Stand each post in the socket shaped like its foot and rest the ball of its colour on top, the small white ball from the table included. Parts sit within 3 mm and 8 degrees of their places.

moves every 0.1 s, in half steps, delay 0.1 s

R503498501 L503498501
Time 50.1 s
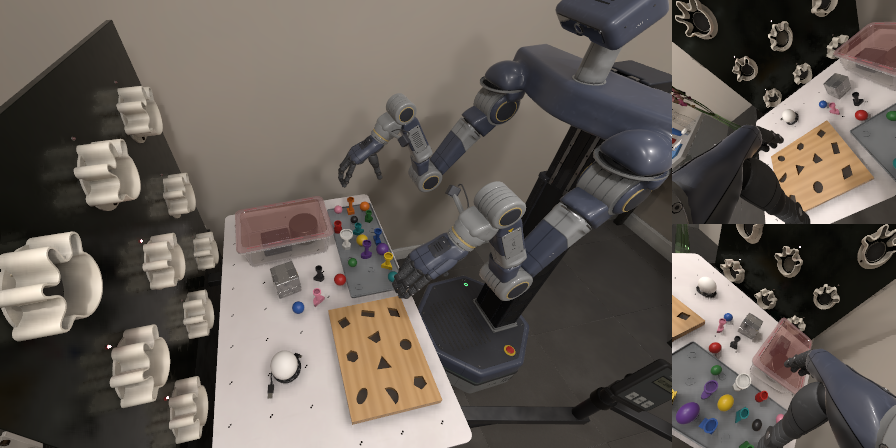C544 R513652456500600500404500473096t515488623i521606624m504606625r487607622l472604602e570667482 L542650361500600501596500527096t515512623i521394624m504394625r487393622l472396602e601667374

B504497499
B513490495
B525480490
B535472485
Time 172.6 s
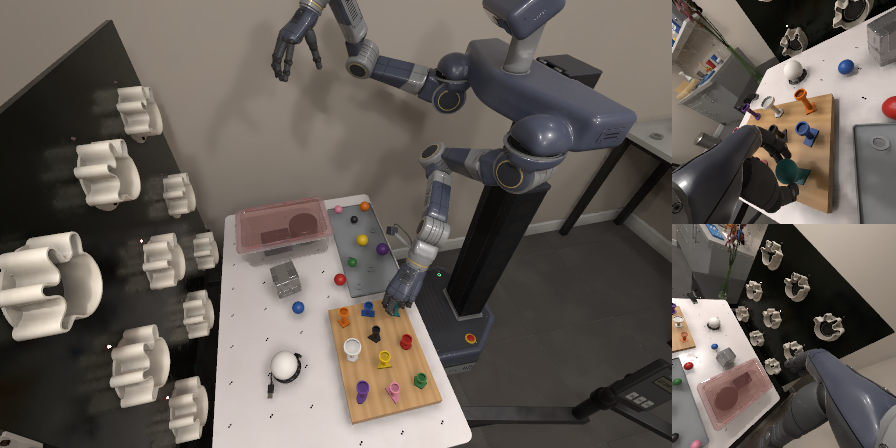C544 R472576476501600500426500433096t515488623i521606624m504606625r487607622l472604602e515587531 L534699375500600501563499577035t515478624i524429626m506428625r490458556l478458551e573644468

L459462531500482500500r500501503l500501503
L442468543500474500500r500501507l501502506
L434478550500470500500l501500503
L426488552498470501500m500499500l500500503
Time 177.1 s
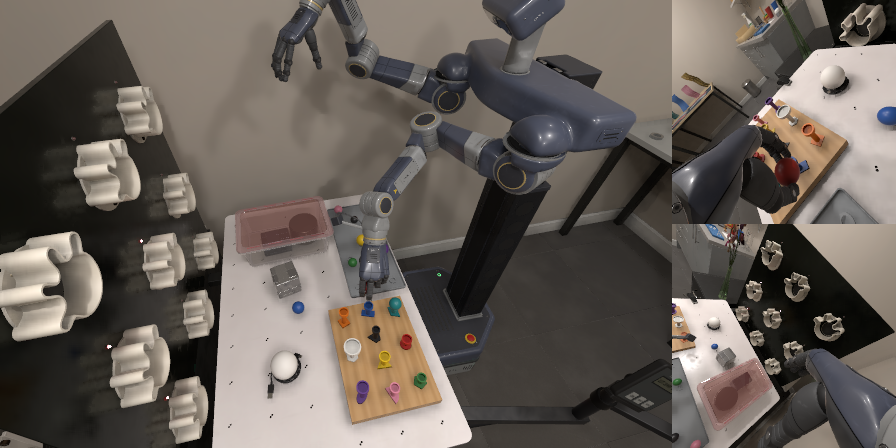C544 R472576476501600500426500433096t515488623i521606624m504606625r487607622l472604602e516587530 L516688379499600500508500600035t515479624i524429625m506429625r490459558l479460552e562620470

L573496417m500503499r500499499l500499499
L571500417
L569506418t500493498r500498499e441492439
L563514426t501494499i500503499r500499500e449514438
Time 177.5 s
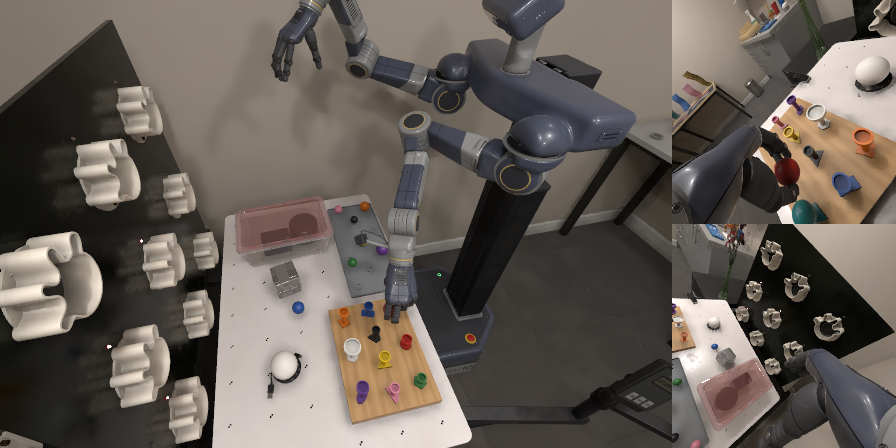C544 R472576476501600500426500433096t515488623i521606624m504606625r487607622l472604602e516587530 L531688361499600500507500600035t515479624i524429626m506429625r490458556l478459551e552615462

L553526440l500500501e464538446
L536532462t501492499i499504499e481542464
L516532485
L504526499t500491498m500504499l500500499
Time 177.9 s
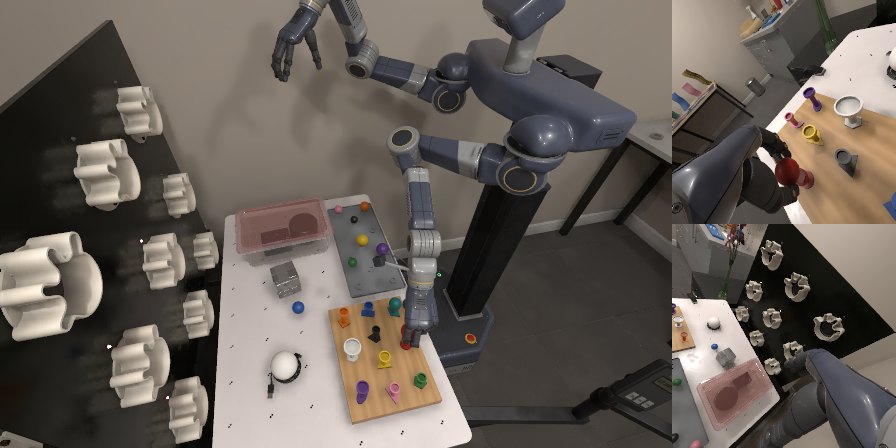C544 R472576476501600500426500433096t515488623i521606624m504606625r487607622l472604602e515587531 L540694350499600500508500600035t515479624i524429625m506429625r490457557l478459552e543621451

L503514501500500500500
Li500505499r500499499
L502502499
hold
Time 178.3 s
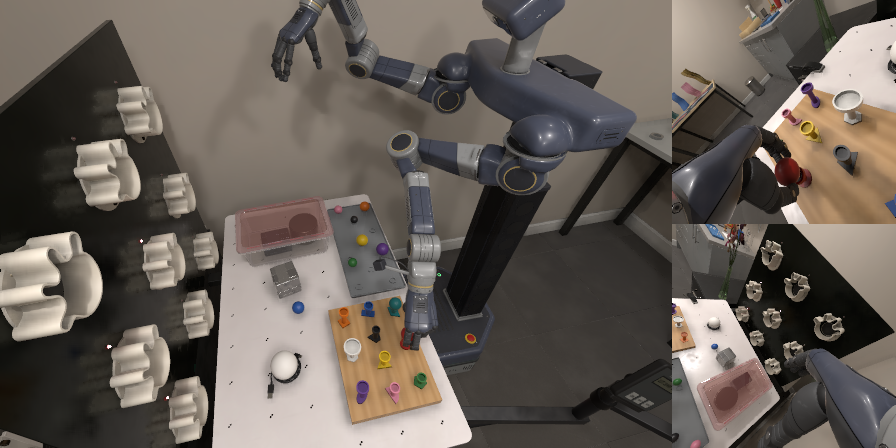C544 R472576476501600500426500433096t515488623i521606624m504606625r487607622l472604602e516587531 L540696350499600500508500600035t515478624i524429625m506429625r490457556l478459551e544624451

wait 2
L503502501
L501506502
L500510500
L502510499
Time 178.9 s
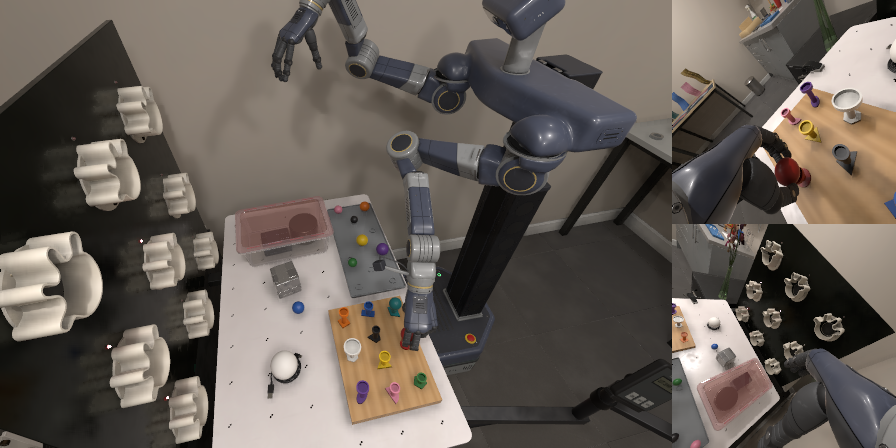C544 R472576476501600500426500433096t515488623i521606624m504606625r487607622l472604602e516587531 L540697351499600500508500600035t515478624i524429625m506429625r490457556l478459551e544624451

L504508499
hold
Lt502491499
hold
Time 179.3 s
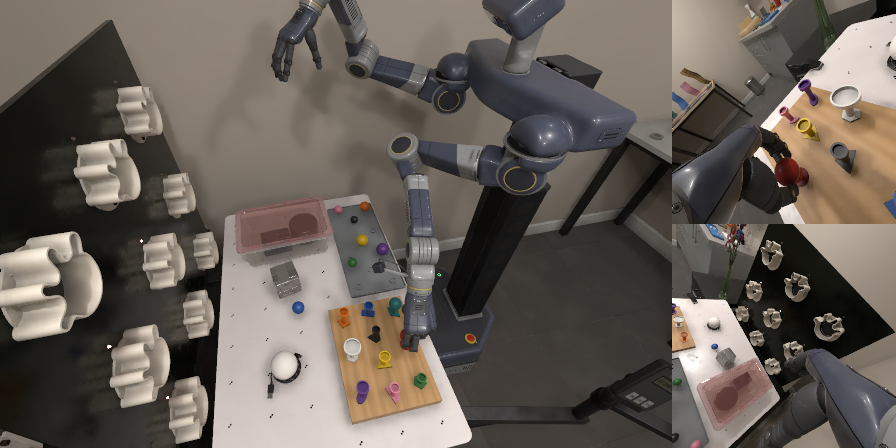C544 R472576476501600500426500433096t515488623i521606624m504606625r487607622l472604602e515587531 L540699351499600500508500600035t515478624i524430625m506429625r490457556l478459551e544626451

hold
L502500499
Lt501494499i499503500m500503500
L502502499t500498500i500501500m500501500
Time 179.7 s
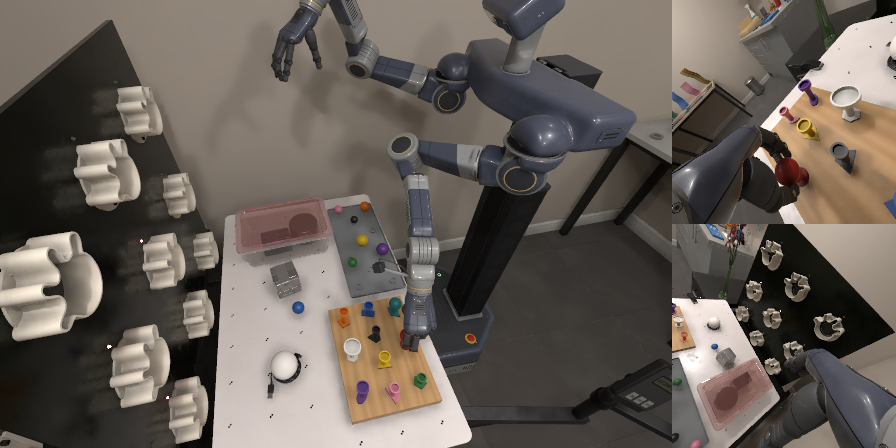C544 R472576476501600500426500433096t515488623i521606624m504606625r487607622l472604602e515587531 L540699351499600500508500600035t516478624i524429625m506429625r490457556l478459551e544626451

Lt500501500i500499500m500499500
Lt500502500i500498500m500498500
L502496499t500503500i500497500m500496500
L502488499t500504500i500495500m500496500
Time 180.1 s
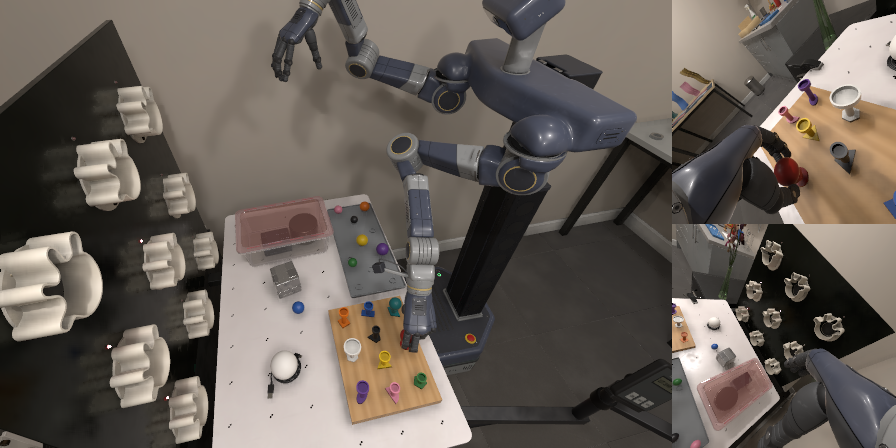C544 R472576476501600500426500433096t515488623i521606624m504606625r487607622l472604602e515587531 L540699351499600500508500600038t515480624i524427625m506427625r490457556l478459551e544626451

L501476502t500506500i500494500m500495500r500500503l500501501
L496456514500502500500t500504500i500495500m500496500r500502506l501502505
L488440529r500504505l501501504
L476440551500504500500r500502505e526434544
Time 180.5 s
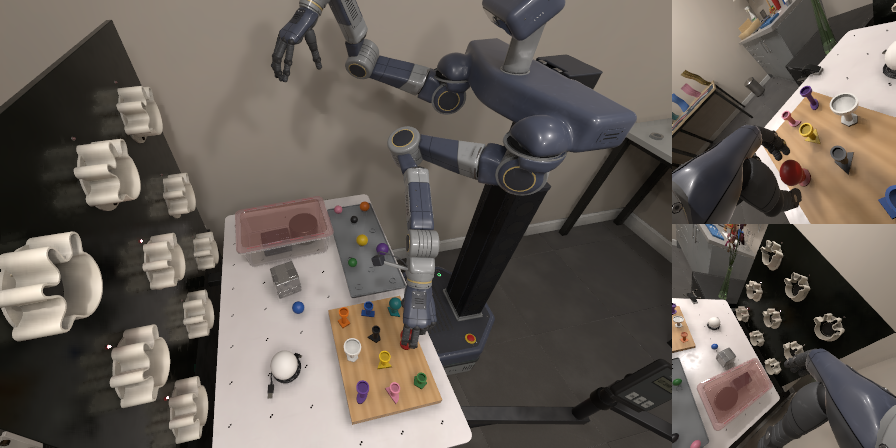C544 R472576476501600500426501433096t515488623i521606624m504606625r487607622l472604602e516587531 L539692353499600500509500600050t515486624i524421625m506421625r490458560l478460554e544622453

L467452571500504500500r500499503l501501503e544436560
L462464581500506500500r500499503
L460472586500506500500r500500502l500501503
L458480588500506500500l500500502
